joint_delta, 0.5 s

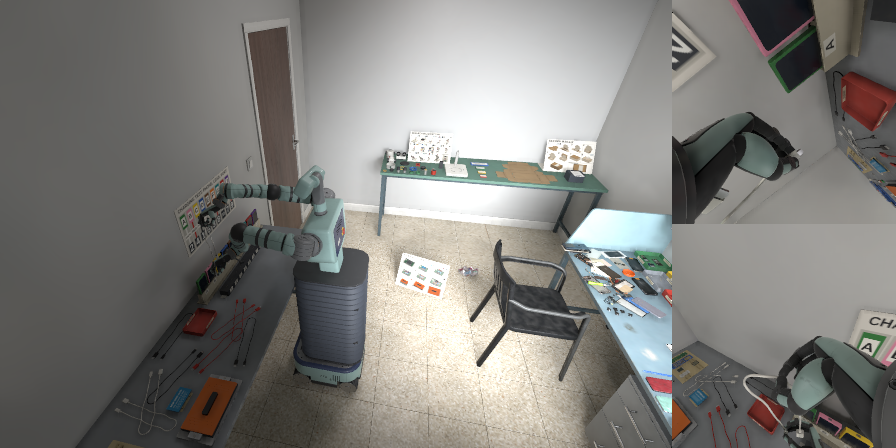R joints 111 8 -48 52 97 -75 97, 517 254 1277, -21 69 -70, 98 19 -11, 0, tips 14 34 90, 16 45 91, 5 38 54. L joints 106 24 -129 84 114 -133 115, 527 261 993, -24 95 -20, -97 -25 0, 1, tips 13 -31 104, 17 -45 105, 4 -45 105. Torso joints 275. Base. Camera -353 1381 2147, 18 -81 -55, -98 -21 -1

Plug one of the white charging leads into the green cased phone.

R462439485427449576434500t501504498i501497498m500500500 L412496611313165711191499t502483493i500511495m500505497 B500500500
